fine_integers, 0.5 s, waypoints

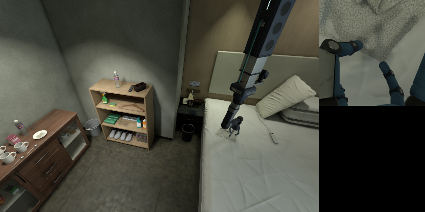R 175 20 70, -8 -1 -100, 34 -94 -2, 50, tips 0 -33 146, 114 0 129, 0 33 147, -113 0 131. Base. Camera -1243 -866 1529, 29 75 -60, 93 -37 0
17507,1969,6953,-30855,-5501,1266,5012,0,-3319,14641,11436,33,12904,5,3293,14655,-11284,25,13082,0,0,0

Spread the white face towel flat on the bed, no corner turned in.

18228,3278,7124,-28075,-13845,661,5046,0,-3329,14639,11444,37,12896,5,3328,14651,-11466,25,12910,11,21,0
